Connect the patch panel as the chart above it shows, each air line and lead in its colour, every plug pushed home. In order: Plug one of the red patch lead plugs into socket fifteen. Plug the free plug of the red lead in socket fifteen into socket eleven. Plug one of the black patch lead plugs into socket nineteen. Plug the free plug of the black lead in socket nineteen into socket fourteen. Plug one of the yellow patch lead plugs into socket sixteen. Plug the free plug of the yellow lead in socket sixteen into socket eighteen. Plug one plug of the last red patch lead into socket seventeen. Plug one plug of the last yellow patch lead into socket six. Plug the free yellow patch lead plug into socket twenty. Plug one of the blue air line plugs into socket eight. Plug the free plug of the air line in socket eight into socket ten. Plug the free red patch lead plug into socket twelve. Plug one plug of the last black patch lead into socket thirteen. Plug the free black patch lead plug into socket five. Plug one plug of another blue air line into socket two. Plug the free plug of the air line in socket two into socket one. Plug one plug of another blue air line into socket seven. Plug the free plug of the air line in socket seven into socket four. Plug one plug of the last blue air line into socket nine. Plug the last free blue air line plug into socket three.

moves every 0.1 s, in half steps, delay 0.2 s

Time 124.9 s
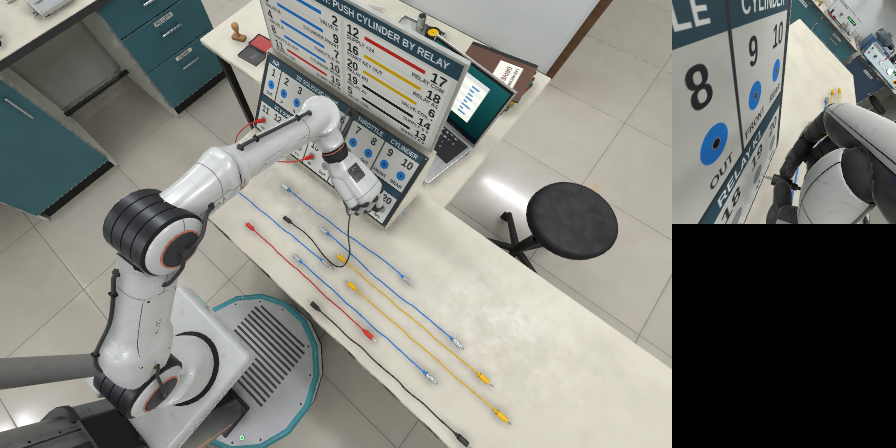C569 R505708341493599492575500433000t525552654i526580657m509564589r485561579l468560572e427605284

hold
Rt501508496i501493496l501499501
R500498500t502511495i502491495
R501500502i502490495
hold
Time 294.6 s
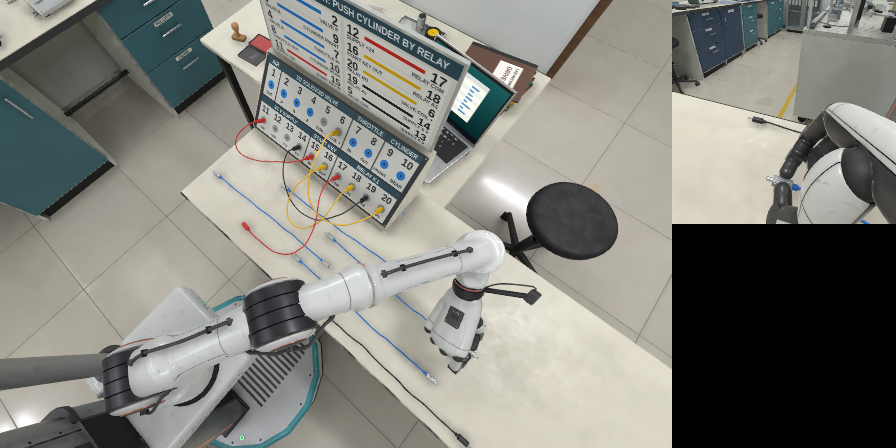C569 R570709240540586468436501423000t525552654i526579657m509564589r486561580l469559573e468630257

R507426467492492490500t501508496i501492496
R506428470492490490500t501510495i501490495
R506426472492490490500t501511494i502489494
R503424475494490490500t501510495i502490495
R502422478494490490500t501509496i502491496m500500499l500500499
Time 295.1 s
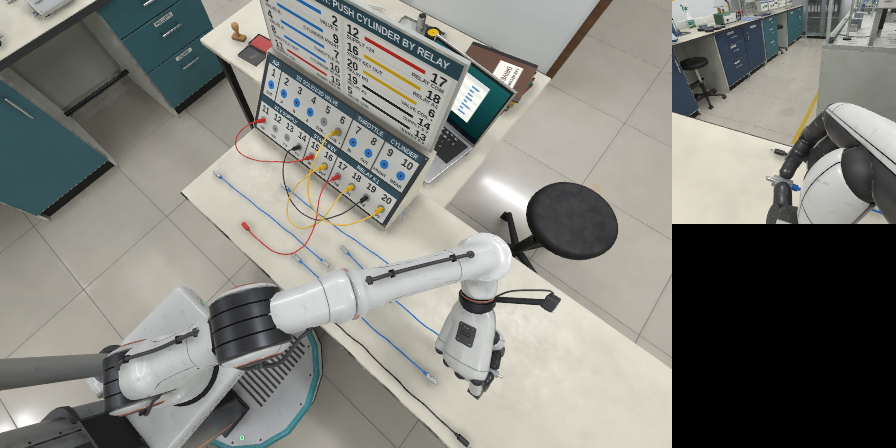C569 R573688230551579467444501417000t525552654i526579657m509564589r486561580l469559573e460613252

R500422478493490488500t501507497i501493497
R500426478493488488500t501506497i501494497
R503424480493488488500
R502422482494488490500t501507497
R499424487494486490500t501509496i502492496m500500501
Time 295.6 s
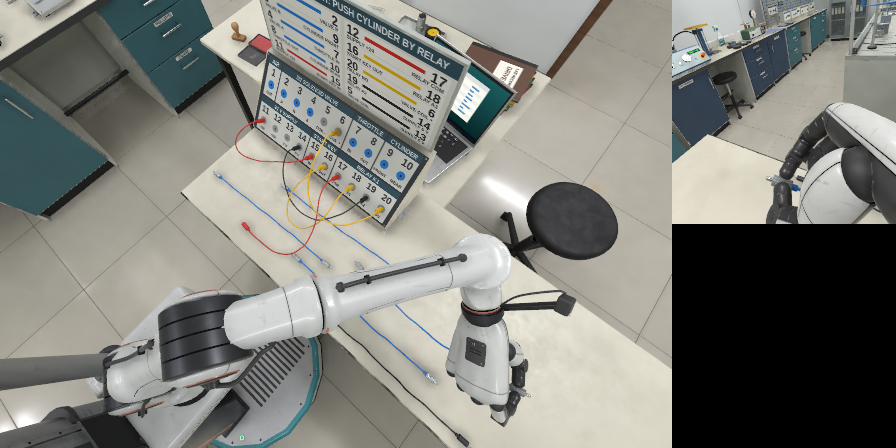C569 R575669225562572469453502412000t525552654i526579657m509564588r486561579l468560572e451603249

R497420493493484488500t501507496i502493496
R494420500494484490500t501506497i501494497
R490420506494482490500t501508496i501493496
R483424513496480489500t501509496i501491495
R480426521496478491500t501508496i501493496
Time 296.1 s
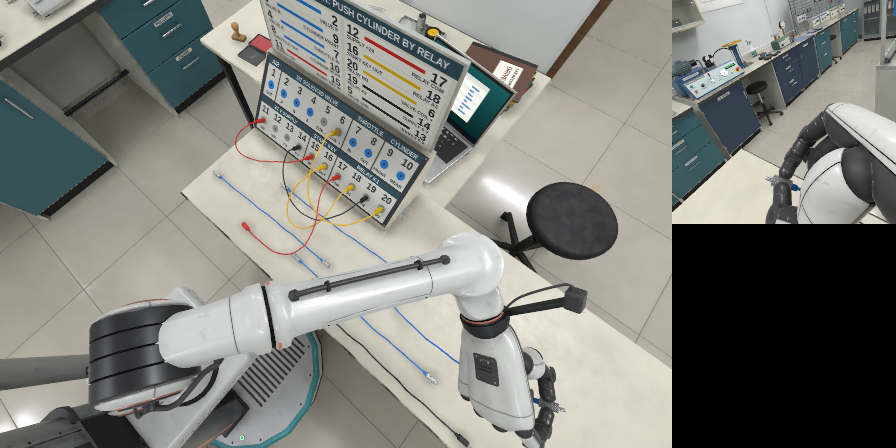C569 R575645224574563476469500405000t525552654i526579657m509564589r486561579l468560572e437592244

R478428528495478493500t501509496i502491496
R478432532495476493500t501511495i502490495
R476438537495476493500t501512494i502488493
R472442543495476493500t501511495i501490494
R468450551493476498500t501512494i502489493
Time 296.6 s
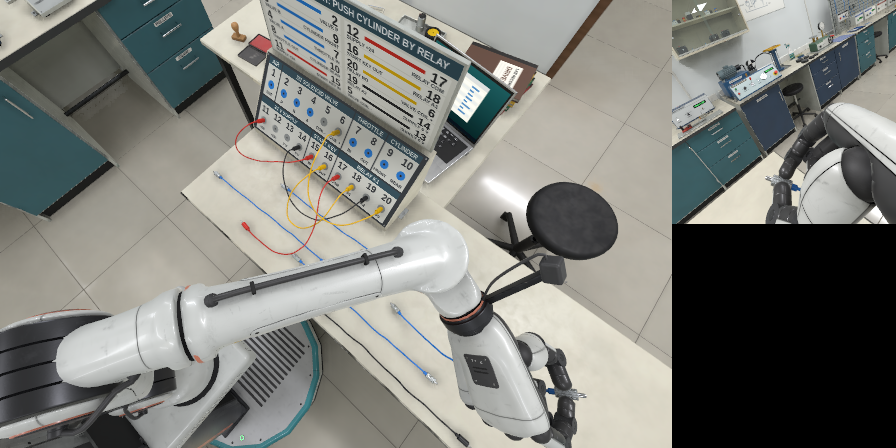C569 R571626233582556491491497400000t525552654i526579657m509564589r486561579l468559572e420583240

R468458555492476501500t501511495i502490494
R465468560491478504500t501512494i502489494
R464478563490478506500t502514493i503487493
R463484566488480507500t501512494i502489494
R463492566488482509500t502514494i503487493
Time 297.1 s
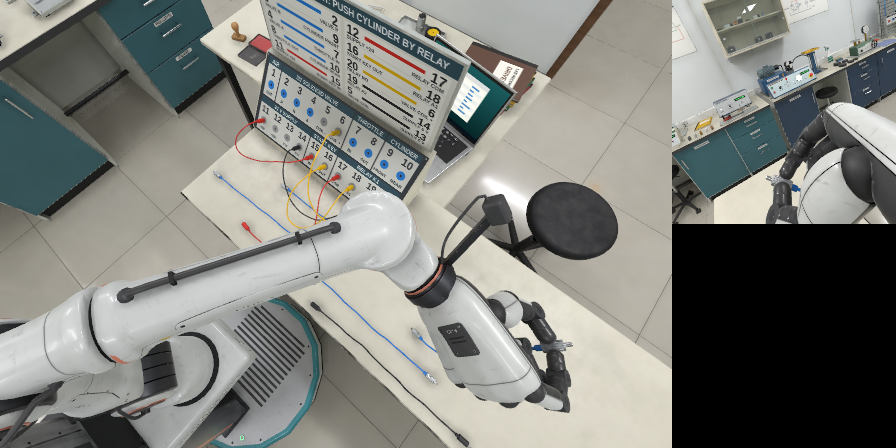C569 R562616249582557504513489401000t525552654i526579657m509564589r486561579l468559572e408580238

R464502567489484511500t501512494i501488493
R464508567487484511500t501514493i502487492
R462512568485484512500t502514493i502486492
R465514565487486511500
R465518565488488513500
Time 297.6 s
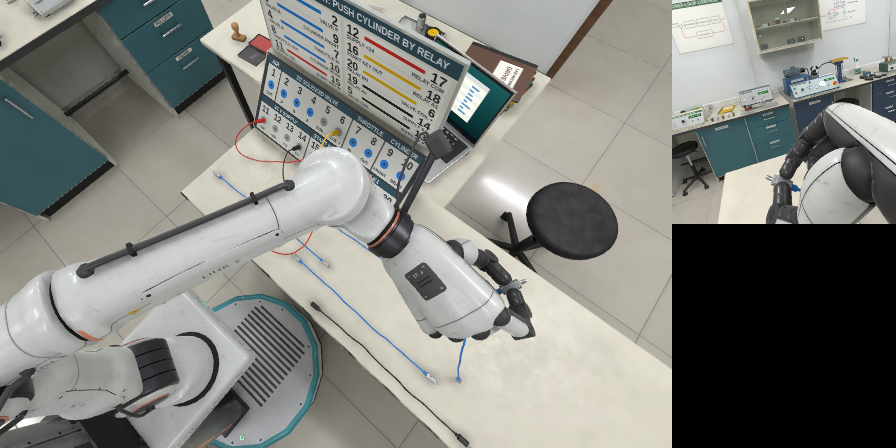C569 R551617269575566508529478407000t525552654i526579657m509564589r486561579l468559572e403579238

R465522565486488514500
R465524565485488512500
R464524563485488512500
R464524563483488513500
R463526566483488513500
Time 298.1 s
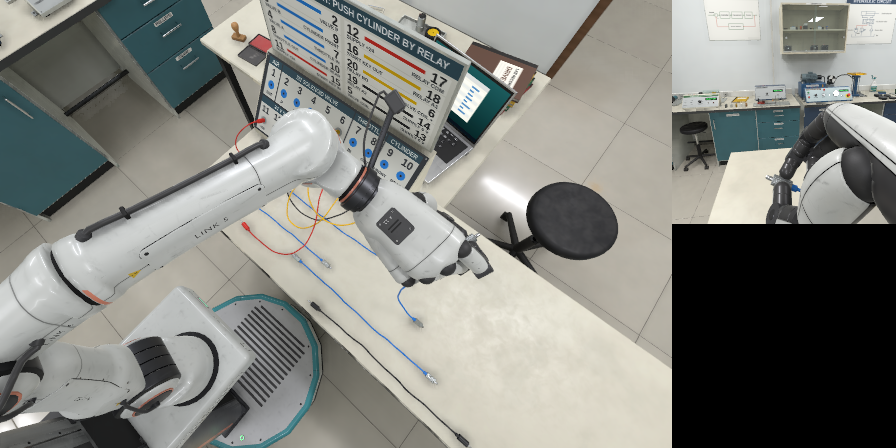C569 R543623285567574506540470413000t525552654i526579657m509564589r486561579l468560572e404580241

R465530565483488511500
R464530563483488511500
R464532561483488511500
R461532560481488512500
R461536560480490510500
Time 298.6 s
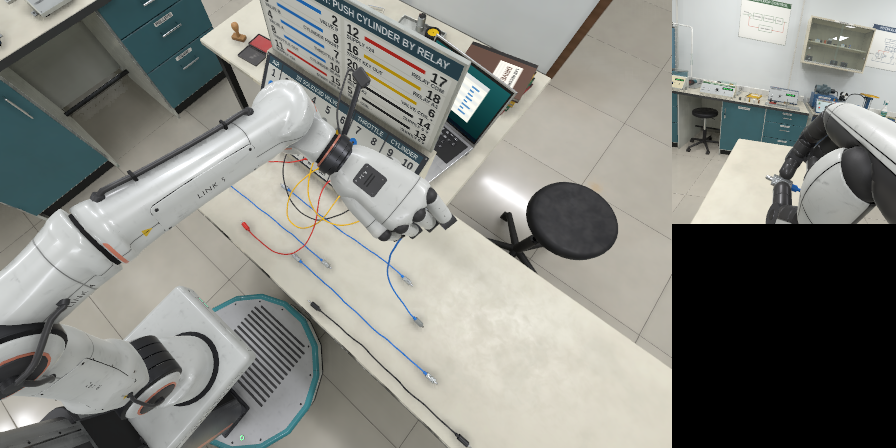C569 R531632304558582499554461425000t525552654i526579657m509564589r486561579l468559572e407581249

R463536559480490510500
R462538557480488510500
R463538553480488510500
R463540553479490508500t501512494i502488493
R461542556479490508500t501511495i502489494m500500499
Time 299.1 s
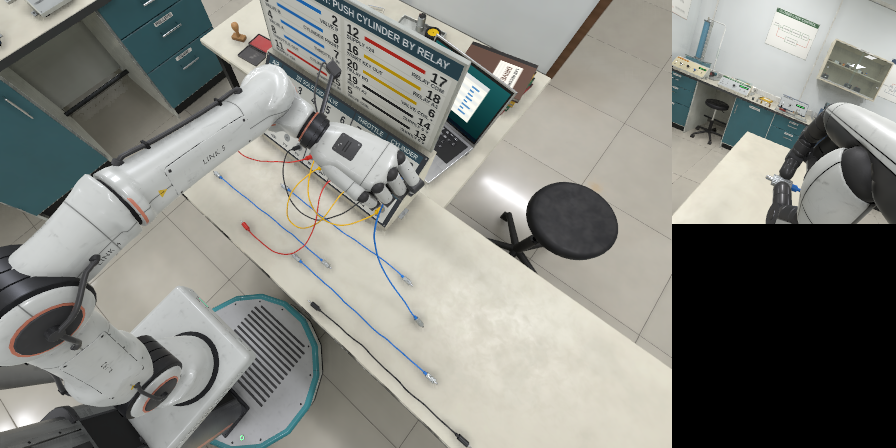C569 R520643320550585487565453440000t525552654i526579657m509564589r486561579l468560572e409584259

R461544556479490508500t501509495i502491495
R463542553479490508500t501507496i502493496
R465544554481490507500t501509495i502491495
R468548555481490507500t501508496i501492496
R474550555483490506500t501507497i501493497
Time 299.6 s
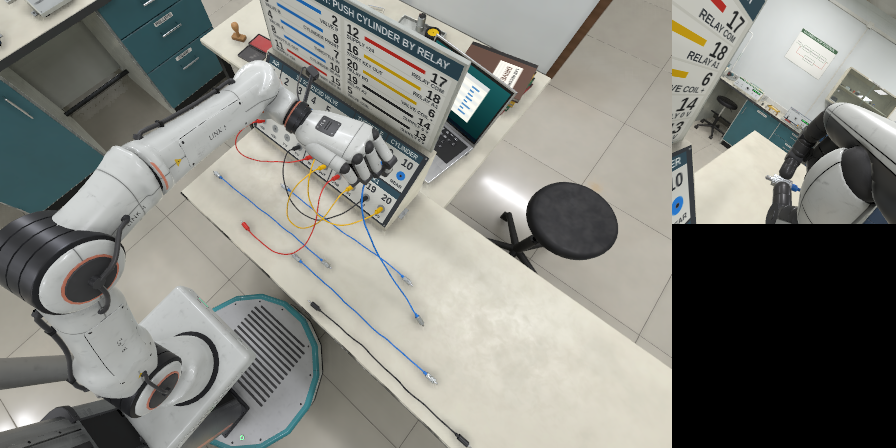C569 R510655336546585474573447457000t525552654i527579657m509564588r486561579l468560572e411591272

R478552554486490508500t501508496i501492496
R485554551486492508500t501510496i502491495
R490558551487492505500t501512495i502489494m500500501
R496558551491492504500t501510495i502491495
R497556548493494505500t501511495i502489494
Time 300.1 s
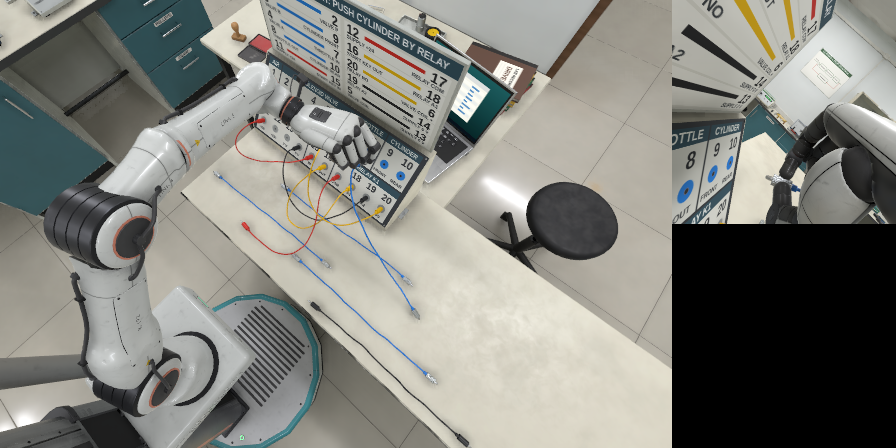C569 R505669350543583464579446470000t525552654i526579657m509564588r486561579l468560572e413599284

R498542535495496504500t501513494i502488493
R500526522498496501500t501514493i502486492
R501510508500496500500
Rt501512494i502488493
Rt501508496i502492496m500500499
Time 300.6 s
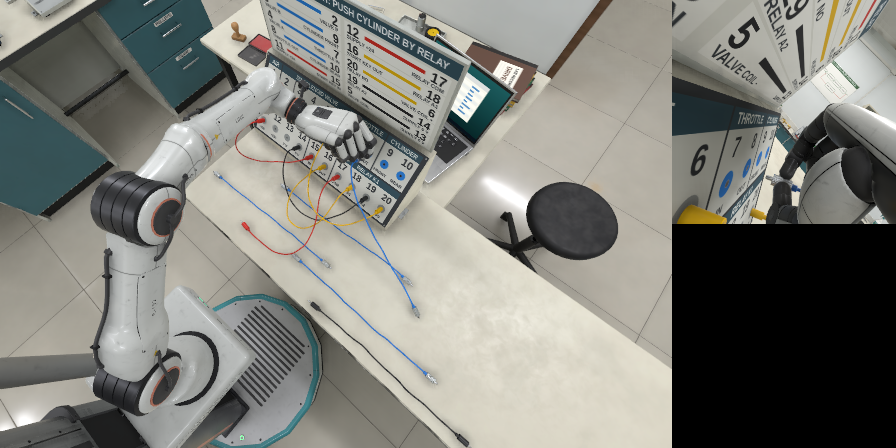C569 R504680360543581461581446477000t525552655i526579657m509564589r486561579l468559572e415610296

Rt501506497i501494497
hold
hold
R502498495
hold
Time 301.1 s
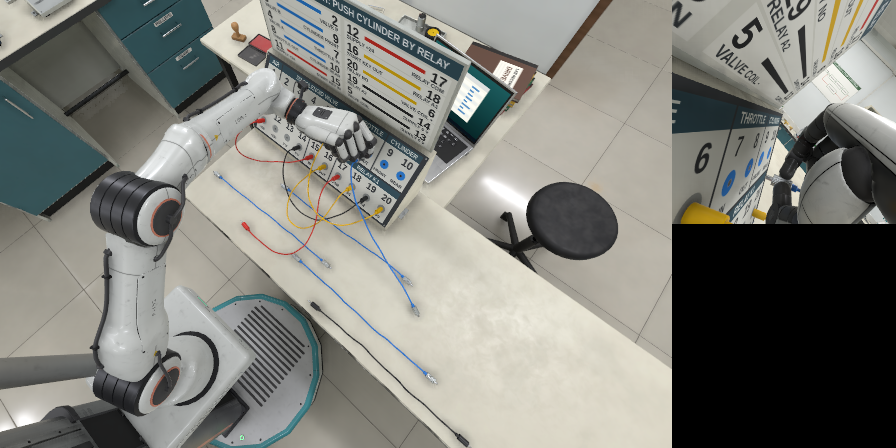C569 R505681360543582461581447478000t525552655i526579657m509564588r486561579l468560572e415610295

hold
hold
hold
hold
hold
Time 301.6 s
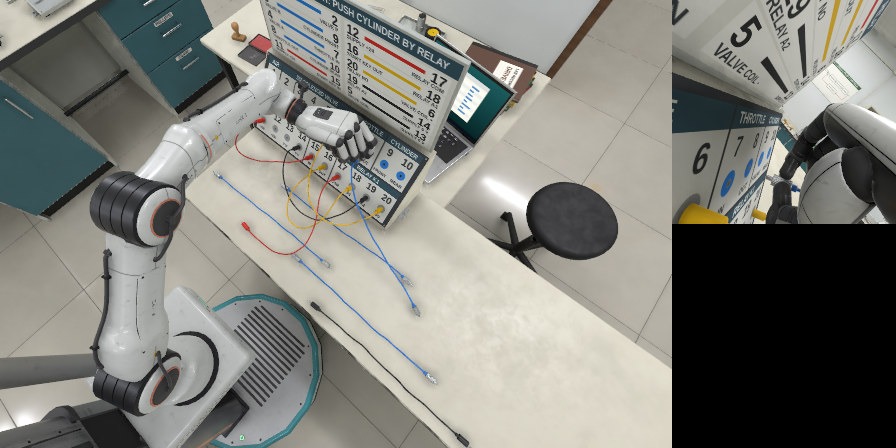C569 R505681360543582461581447478000t525552654i526579657m509564588r486561579l468560572e415610295

hold
hold
hold
hold
hold
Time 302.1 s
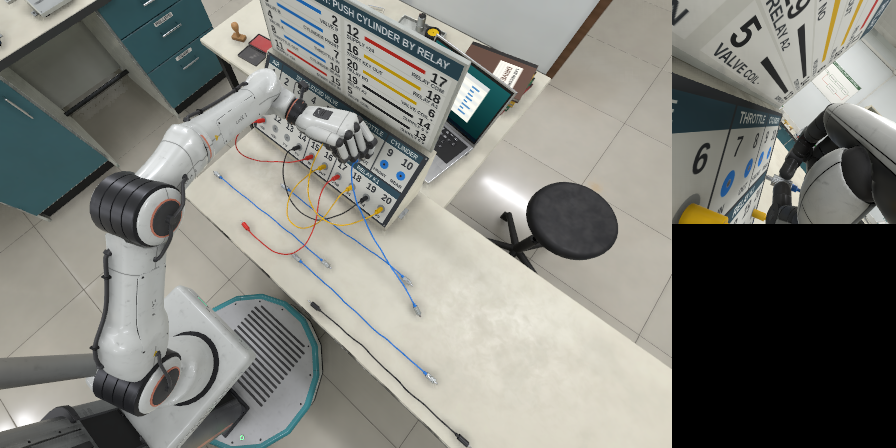C569 R505681360543582461581447478000t525552654i526579657m509564588r486561579l468560572e415610295

hold
hold
hold
hold
hold
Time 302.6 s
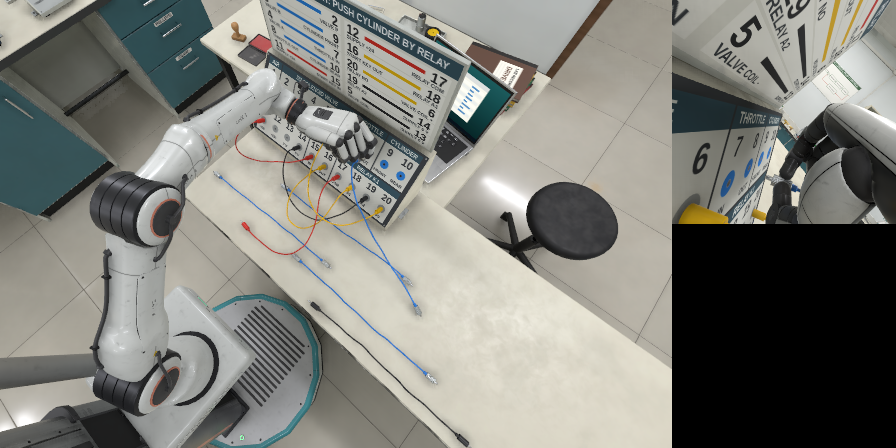C569 R505681360543582461581447478000t525552654i526579657m509564588r486561579l468560572e415610295

hold
hold
hold
hold
hold
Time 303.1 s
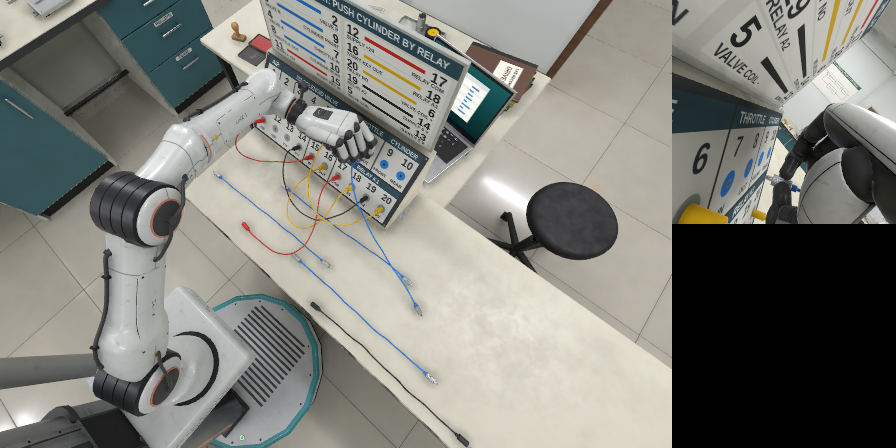C569 R505681360543582461581447478000t525552654i526579657m509564588r486561579l468560572e415610295

hold
hold
hold
hold
hold
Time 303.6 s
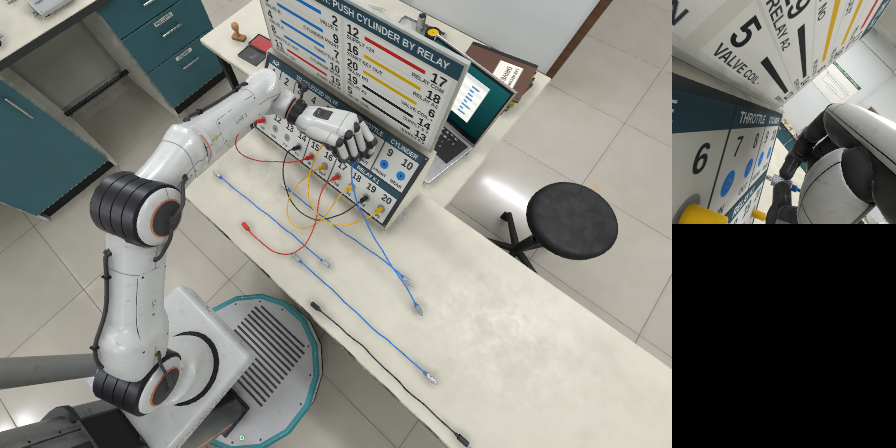C569 R505681360543582461581447478000t525552654i526579657m509564588r486561579l468560572e415610295

R504500499
R505500502
R507502506
R509504507
R509504507
